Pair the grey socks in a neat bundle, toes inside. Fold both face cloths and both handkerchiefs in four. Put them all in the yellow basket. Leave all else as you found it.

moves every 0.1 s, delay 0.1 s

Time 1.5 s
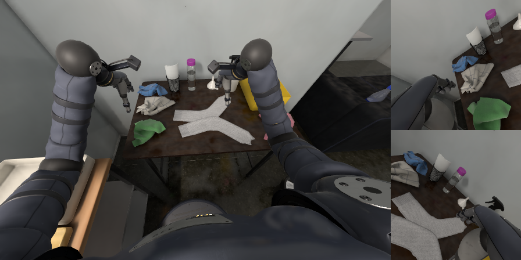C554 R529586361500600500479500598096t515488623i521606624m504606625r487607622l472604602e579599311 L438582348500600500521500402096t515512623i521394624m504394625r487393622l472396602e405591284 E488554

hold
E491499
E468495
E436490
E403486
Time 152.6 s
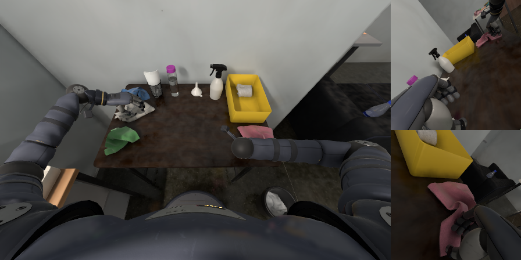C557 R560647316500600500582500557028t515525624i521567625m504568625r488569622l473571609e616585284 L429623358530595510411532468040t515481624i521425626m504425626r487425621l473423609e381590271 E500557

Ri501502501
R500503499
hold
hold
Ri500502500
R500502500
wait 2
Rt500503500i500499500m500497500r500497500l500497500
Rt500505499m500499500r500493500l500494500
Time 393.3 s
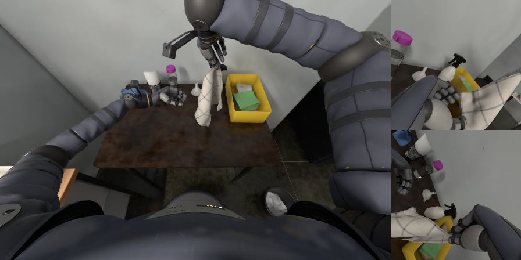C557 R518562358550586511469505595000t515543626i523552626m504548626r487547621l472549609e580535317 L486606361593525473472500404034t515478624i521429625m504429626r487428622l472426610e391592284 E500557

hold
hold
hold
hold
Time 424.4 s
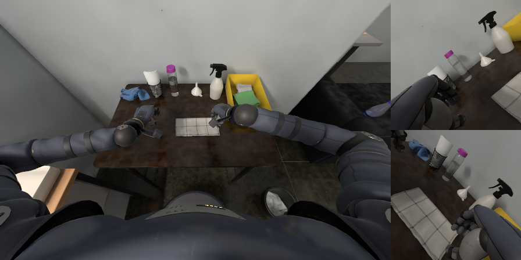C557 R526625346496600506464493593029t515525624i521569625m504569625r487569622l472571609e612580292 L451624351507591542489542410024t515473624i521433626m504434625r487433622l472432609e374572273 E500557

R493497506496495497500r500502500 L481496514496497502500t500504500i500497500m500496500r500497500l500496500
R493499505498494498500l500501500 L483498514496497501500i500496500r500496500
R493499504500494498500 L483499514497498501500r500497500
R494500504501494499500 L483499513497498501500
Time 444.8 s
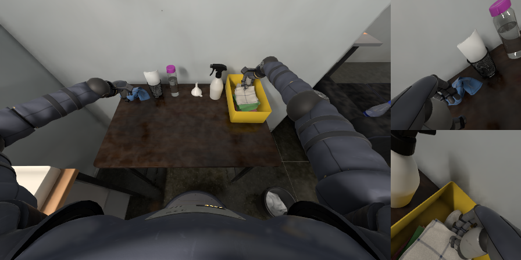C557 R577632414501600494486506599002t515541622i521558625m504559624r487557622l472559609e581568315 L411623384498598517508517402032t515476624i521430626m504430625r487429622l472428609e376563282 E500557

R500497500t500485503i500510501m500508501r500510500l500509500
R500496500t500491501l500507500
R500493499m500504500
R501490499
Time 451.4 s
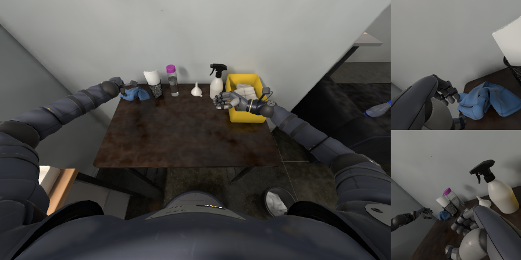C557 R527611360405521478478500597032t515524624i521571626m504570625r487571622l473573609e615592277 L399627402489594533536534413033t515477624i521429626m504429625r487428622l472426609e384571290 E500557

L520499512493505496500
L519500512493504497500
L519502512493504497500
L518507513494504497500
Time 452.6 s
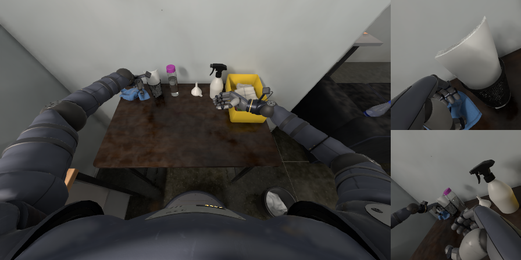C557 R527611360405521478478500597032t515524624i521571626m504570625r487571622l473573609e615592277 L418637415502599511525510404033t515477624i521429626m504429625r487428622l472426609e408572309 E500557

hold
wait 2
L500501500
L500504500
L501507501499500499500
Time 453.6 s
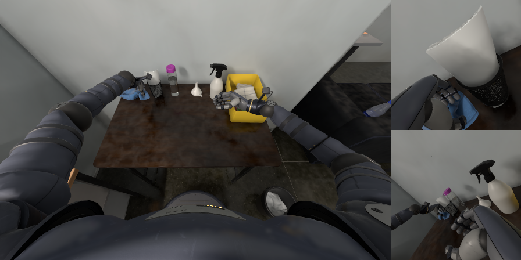C557 R527611360405521478478500597032t515524624i521571626m504570625r487571622l473573609e615592277 L418642415503599510525509403033t515477624i521429626m504429625r487428622l472426609e413574310 E500557

L501509502
L501508502500500499500
L501506501
hold
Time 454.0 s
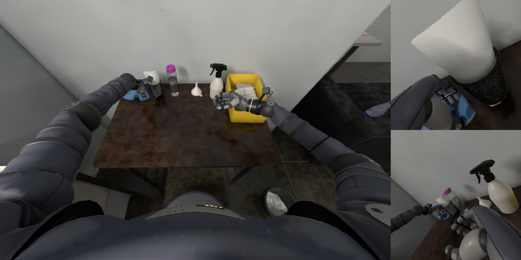C557 R527611360405521478478500597032t515524624i521571626m504570625r487571622l473573609e615592277 L419645416504600509524508403033t515477624i521429626m504429625r487428622l472426609e417576311 E500557

hold
L499500500
hold
L500500500499500500500
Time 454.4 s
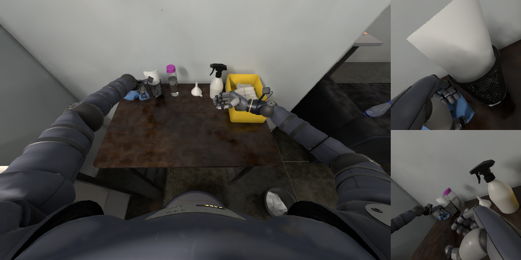C557 R527611360405521478478500597032t515524624i521571626m504570625r487571622l473573609e615592277 L419646416504600509524508403033t515477624i521429626m504429625r487428622l472426609e418576312 E500557

hold
hold
hold
L500502500
L500504500
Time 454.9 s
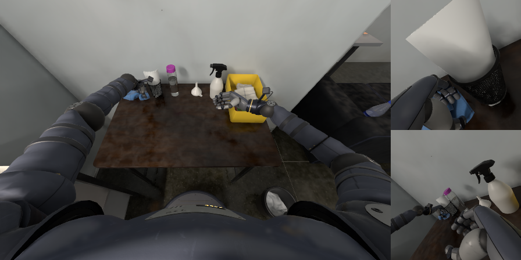C557 R527611360405521478478500597032t515524624i521571626m504570625r487571622l473573609e615592277 L419646416504600508524507403033t515477624i521429626m504429625r487428622l472426609e419576312 E500557

L500505500
L500504500
hold
hold
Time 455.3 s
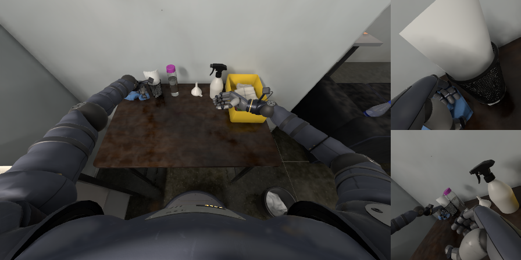C557 R527611360405521478478500597032t515524624i521571626m504570625r487571622l473573609e615592277 L419648416504600508524507403033t515477624i521429626m504429625r487428622l472426609e421577312 E500557

hold
L500501500t500501500
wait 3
L500502499t500498500i500503500m500501500r500507500l500507500
Lt501492499i500505499m500503499
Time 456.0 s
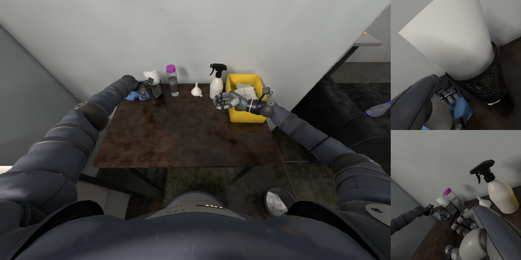C557 R527611360405521478478500597032t515524624i521571626m504570625r487571622l473573609e615592277 L419648416504600508524507403033t515477624i521429626m504429625r487428622l472426609e421577312 E500557

Lt501487497i500508498m500504499
Lt501486497i500508498m500505499r500503500l500503500
Lr500502500l500503500
Lt500494499i500504500m500503500r500502500
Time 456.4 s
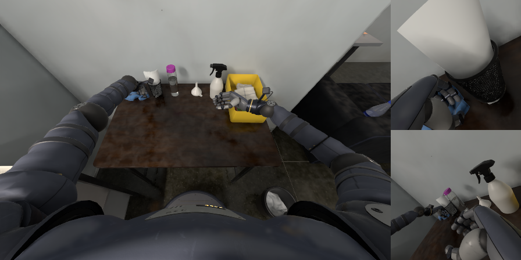C557 R527611360405521478478500597032t515524624i521571626m504570625r487571622l473573609e615592277 L419648416504600508524507403014t516464622i521437624m504434624r487435622l472433609e421577312 E500557

L500501500i500503500m500503500r500503500l500503500
Lt500497500i500503500m500503500r500503500l500503500
Lm500503500r500504500l500503500
L500501500t500501501r500503500l501503500
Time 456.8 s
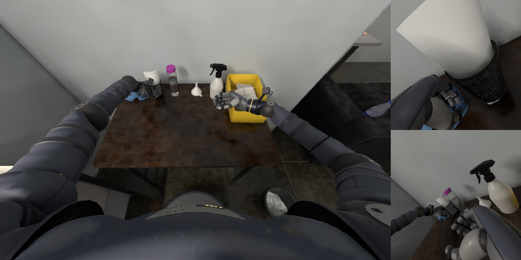C557 R527611360405521478478500597032t515524624i521571626m504570625r487571622l473573609e615592277 L419649416504600508524507403006t516460621i521441624m504437625r487439622l472437609e421577312 E500557

Lt500503501r500503500l501503500
L500502500t499504501i500499501
Lt499504501r500502500
Lt499504502i500498501l500501500
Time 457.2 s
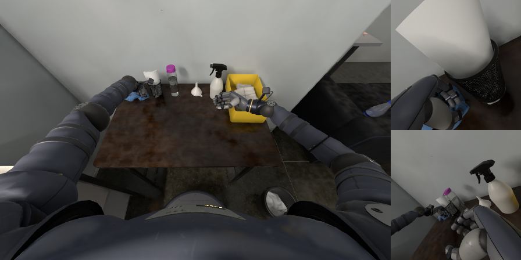C557 R527611360405521478478500597032t515524624i521571626m504570625r487571622l473573609e615592277 L419649416504600508524507403007t516462622i521442624m504438624r487442622l473440609e422577313 E500557

Lt500500501i500501500m500501500
Lt500495499i500504499m500502500
Lt501492497i500506498m500504499r500501500l500501500
L500502500t501492497i500505498r500502500l500502500
hold
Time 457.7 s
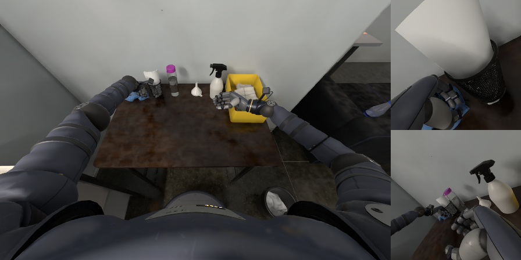C557 R527611360405521478478500597032t515524624i521571626m504570625r487571622l473573609e615592277 L419649416504600508524507403001t516458622i521443624m504441624r487444622l473442609e422577313 E500557

Li499504499m500502500
L500502499
hold
Lm500502500
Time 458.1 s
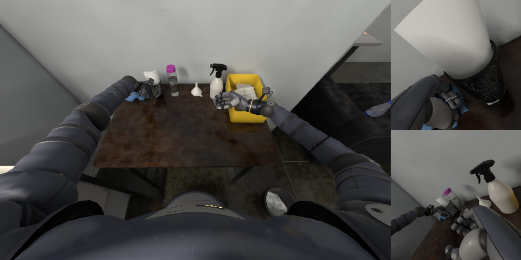C557 R527611360405521478478500597032t515524624i521571626m504570625r487571622l473573609e615592277 L419649416504600508524507403000t516458622i520444624m504442624r487445622l473443609e422577313 E500557

Lr500501500l500501500
L500503500
Lt501494499i500505499
Lt501494498
Lm500502500
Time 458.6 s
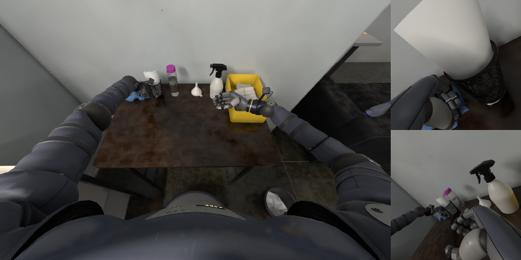C557 R527611360405521478478500597032t515524624i521571626m504570625r487571622l473573609e615592278 L419649417504600508524507403000t516458622i521444625m504443624r487446621l473444609e423577313 E500557

Lt501493497i500506498r500501500l500501500
Lt501493498
L499501499
L499497498500500500500
L498491497t501492497m500502499r500501500l500501500
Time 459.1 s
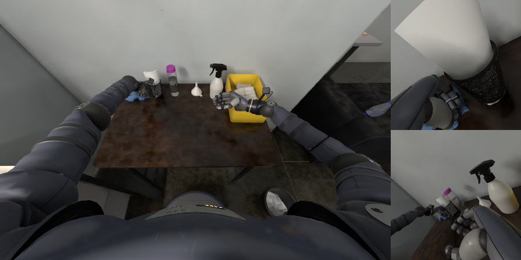C557 R527611360405521478478500597032t515524624i521571626m504570625r487571622l473573609e615592277 L419648416503600508524507403000t516458622i521444625m504444624r487447621l473445609e421577312 E500557

L498485496501499500500i499507498m500502499
L498482495
L497481494501500500500
L497481494502501500500
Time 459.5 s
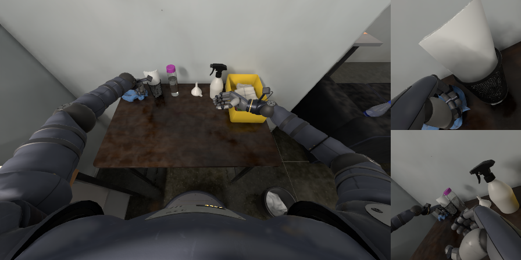C557 R527611360405521478478500597032t515524624i521571626m504570625r487571622l473573609e615592277 L418642415503599510525508403000t515458622i520444625m504444624r487448621l473446609e413575310 E500557

L497481492502501500500
L497482491502502500500
L496484491502502501500
L497487492
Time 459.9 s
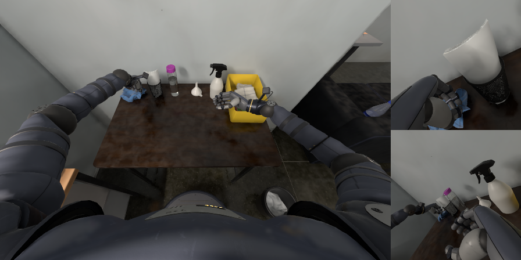C557 R527611360405521478478500597032t515524624i521571626m504570625r487571622l473573609e615592277 L416633411502599513522513403000t515458622i520444625m504445624r487448621l473446609e400572304 E500557

L498489493501501500500
L499493495
hold
hold
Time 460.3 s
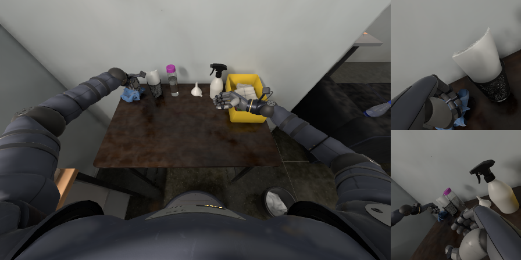C557 R527611360405521478478500597032t515524624i521571626m504570625r487571622l473573609e615592277 L416630409502599514522514403000t515458622i520444625m504445624r487448621l473446609e397570302 E500557

hold
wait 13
L500493497501501501500e495494499
L500485493
L500478490500501501500
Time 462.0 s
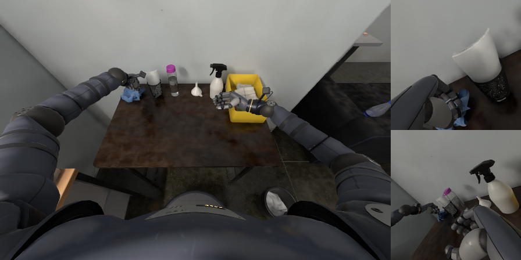C557 R527611360405521478478500597032t515524624i521571626m504570625r487571622l473573609e615592277 L416628408502599515521514403000t515458622i520444625m504445624r487448621l473446609e394568301 E500557

L501474487500502502500
L502470486501502502500
L502468485501502502500
L502468484500502502500
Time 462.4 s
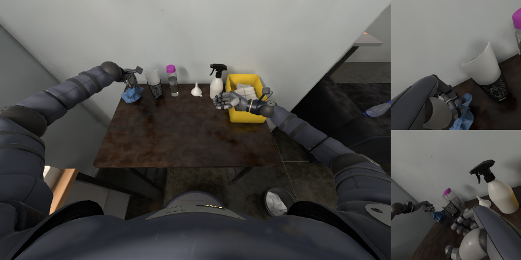C557 R527611360405521478478500597032t515524624i521571626m504570625r487571622l473573609e615592277 L416616402499599516518516403000t515458622i520444625m504445624r487448621l473446609e387564296 E500557

L502468484500503501500e487484491
L503470484500503501500
L504470484501503501500
L505470484
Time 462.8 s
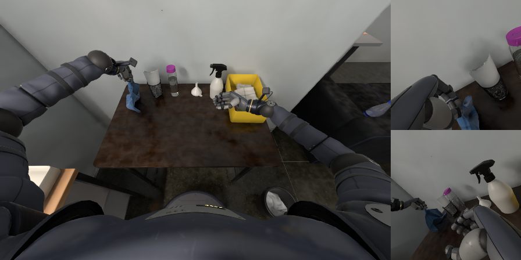C557 R527611360405521478478500597032t515524624i521571626m504570625r487571622l473573609e615592277 L417603395498598517514517402000t515458622i520444625m504445624r487448621l473446609e381558291 E500557

L507471484500503500500
L511470483500503500500
L513470483500503500500
L516471483500503500500
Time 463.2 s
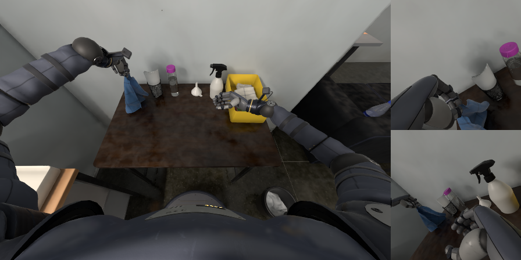C557 R527611360405521478478500597032t515524624i521571626m504570625r487571622l473573609e615592277 L421589388498598519510519402000t515458622i520444625m504445624r487448621l473446609e378553288 E500557

L518472483501503500500e497488497
L520473483501504500500
L521474483500504500500
L522476484500504500500
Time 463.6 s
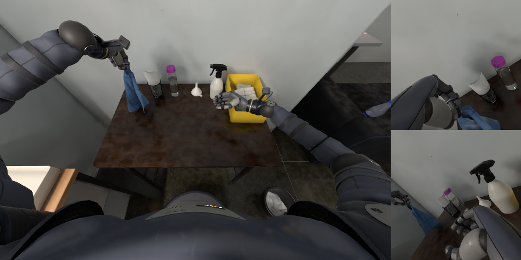C557 R527611360405521478478500597032t515524624i521571626m504570625r487571622l473573609e615592277 L430577380499598520504520402000t515458622i520444625m504445624r487448621l473446609e378549287 E500557

L523478484500504500500
L523480485501504500500
L523481486501504500500
L524483487501504499500
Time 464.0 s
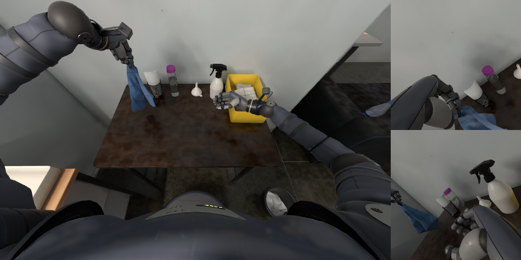C557 R527611360405521478478500597032t515524624i521571626m504570625r487571622l473573609e615592277 L440568373500598521499521402000t515458622i520444625m504445624r487448621l473446609e379546289 E500557

L526484487501504499500
L529486487501504500500e510490511
L530486488501504500500e511490512
L532487488501505500500e512492513
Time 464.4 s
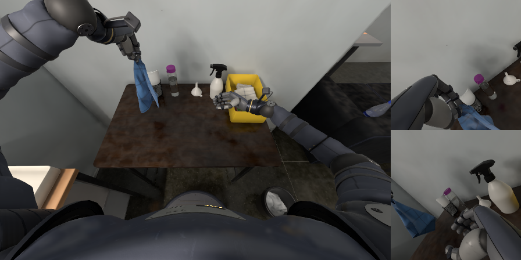C557 R527611360405521478478500597032t515524624i521571626m504570625r487571622l473573609e615592277 L452560367502597523493523403000t515458622i520444625m504445624r487448621l473446609e383543293 E500557

L533488489501505500500e513493514
L532490490501505500500e514493514
L529492491501504500500e514494513
L524494493501503500500e513494511
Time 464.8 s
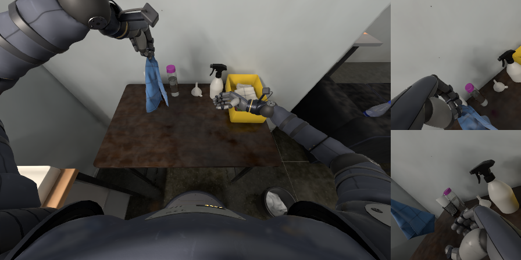C557 R527611360405521478478500597032t515524624i521571626m504570625r487571622l473573609e615592277 L464556363503597525486525404000t515458622i520444625m504445624r487448621l473446609e388540298 E500557

L518496495501503500500
L509498497
hold
L500500500
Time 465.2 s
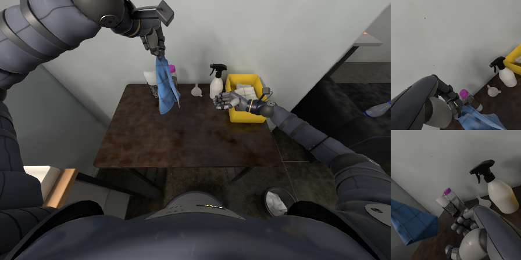C557 R527611360405521478478500597032t515524624i521571626m504570625r487571622l473573609e615592277 L472554361504597526482526405000t515458622i520444625m504445624r487448621l473446609e392538302 E500557

hold
hold
hold
hold
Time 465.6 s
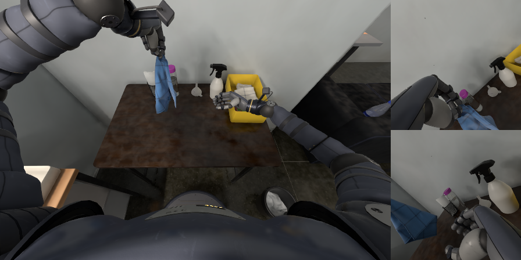C557 R527611360405521478478500597032t515524624i521571626m504570625r487571622l473573609e615592277 L472554361504597526482526405000t515458622i520444625m504445624r487448621l473446609e392538302 E500557

hold
hold
hold
hold
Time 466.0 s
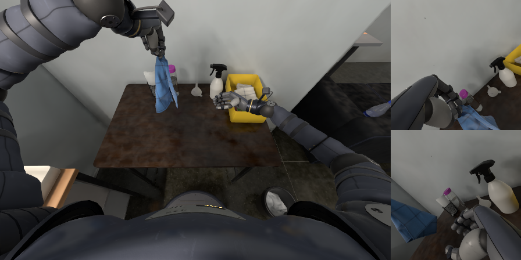C557 R527611360405521478478500597032t515524624i521571626m504570625r487571622l473573609e615592277 L472554361504597526482526405000t515458622i520444625m504445624r487448621l473446609e392538302 E500557

hold
hold
hold
hold
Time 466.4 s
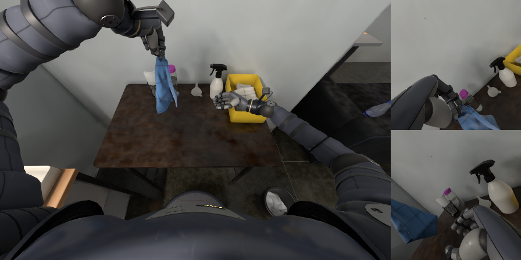C557 R527611360405521478478500597032t515524624i521571626m504570625r487571622l473573609e615592277 L472554361504597526482526405000t515458622i520444625m504445624r487448621l473446609e392538302 E500557

hold
hold
hold
hold
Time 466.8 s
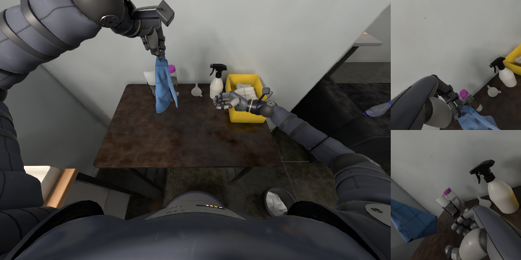C557 R527611360405521478478500597032t515524624i521571626m504570625r487571622l473573609e615592277 L472554361504597526482526405000t515458622i520444625m504445624r487448621l473446609e392538302 E500557

hold
hold
hold
hold
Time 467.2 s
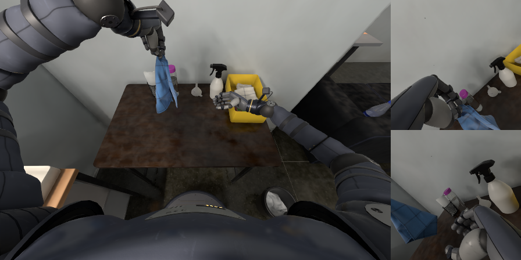C557 R527611360405521478478500597032t515524624i521571626m504570625r487571622l473573609e615592277 L472554361504597526482526405000t515458622i520444625m504445624r487448621l473446609e392538302 E500557

hold
hold
hold
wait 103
L501500500499498499500
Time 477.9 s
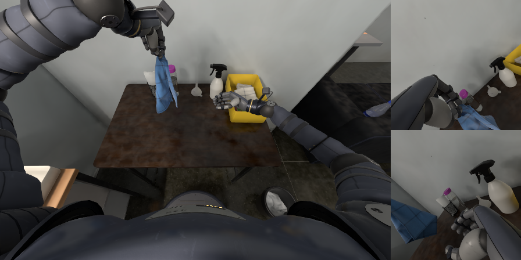C557 R527611360405521478478500597032t515524624i521571626m504570625r487571622l473573609e615592277 L472554361504597526482526405000t515458622i520443625m504445624r487448621l473446609e392538302 E500557

L503501500498496498500
L504501500498493497500
L504502501497491496500
L506502501496491496500
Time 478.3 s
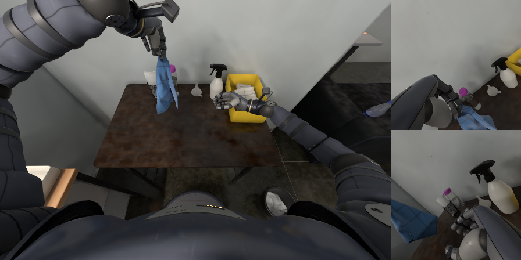C557 R527611360405521478478500597032t515524624i521571626m504570625r487571622l473573609e615592277 L474555361506597523491524403000t515458622i520443625m504445624r487448621l473446609e394538303 E500557

L506502501496490496500
L506502500496489495500
L506502500496489495500
L506502501496490495500
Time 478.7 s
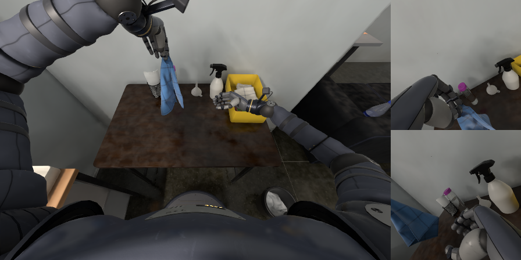C557 R527611360405521478478500597032t515524624i521571626m504570625r487571622l473573609e615592277 L477556361510598518510517402000t515458622i520443625m504445624r487448621l473446609e400538308 E500557

L506503501496490496500
L506503501496490496500
L506502501496489495500
L506502501496489495500
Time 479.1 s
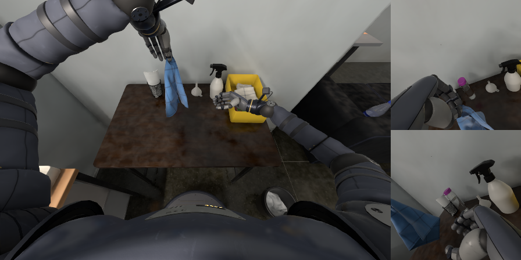C557 R527611360405521478478500597032t515524624i521571626m504570625r487571622l473573609e615592277 L479557362514598514525510404000t515458622i520443625m504445624r487448621l473446609e403538310 E500557

L506503500495490496500
L505503500495490496500
L506502501496490495500e509496504
L506502501496489495500e507490502
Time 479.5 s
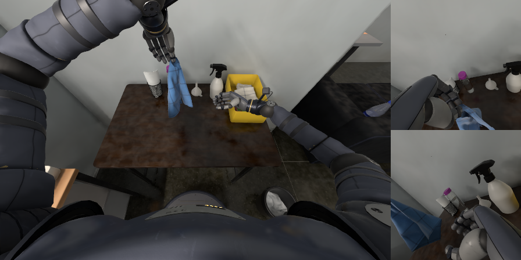C557 R527611360405521478478500597032t515524624i521571626m504570625r487571622l473573609e615592277 L482559362520597510542500409000t515458622i520443625m504445624r487448621l473446609e409537313 E500557

L506502500496489495500e506488501
L506502500496490495500e507488501
L506502501496490496500e507489501
L505503501496490496500e509492502
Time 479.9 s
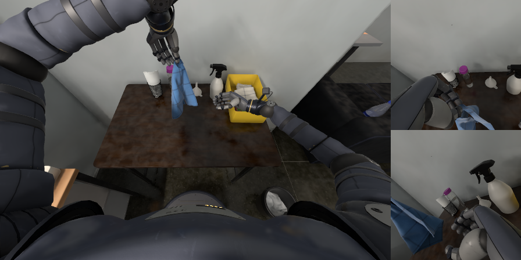C557 R527611360405521478478500597032t515524624i521571626m504570625r487571622l473573609e615592277 L485560362526596507556491418000t515458622i520443625m504445624r487448621l473446609e413532314 E500557

L505503500496490495500e507492501
L506502500496489495500e508490501
L506502500496489495500e508491501
L506503500496490495500e507493501
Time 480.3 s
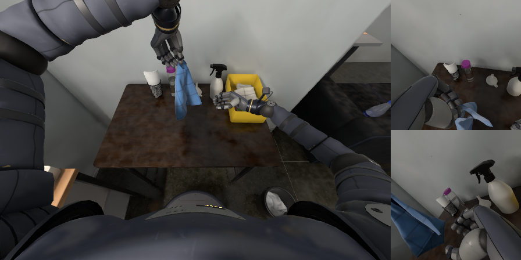C557 R527611360405521478478500597032t515524624i521571626m504570625r487571622l473573609e615592277 L488560362531595506567483427000t515458622i520443625m504445624r487448621l473446609e415529314 E500557

L505503501496490496500e506492500
L505502501496490496500e507494501
L505502500496491496500
L504501500497493497500
